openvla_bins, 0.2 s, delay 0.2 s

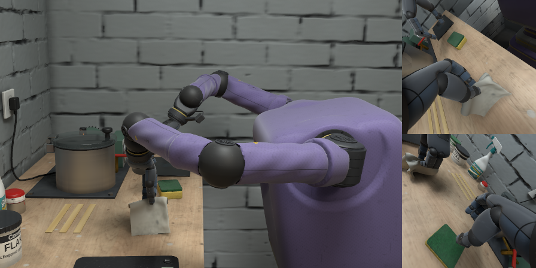R -114 70 1495, -2 98 21, -91 7 -42, 50, tips 16 8 106, 26 73 107, 7 73 107. L -134 163 1275, -1 100 -4, -2 -4 -100, 2, tips 27 -31 106, 26 -49 107, 7 -49 107. Camera 517, 1 -98 -22

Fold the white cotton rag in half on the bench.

128 128 128 128 128 128 155 128 128 128 128 128 128 128 128 128 128 136 151 128 128 128 0 128 128 128 128 128 128 128 128 128
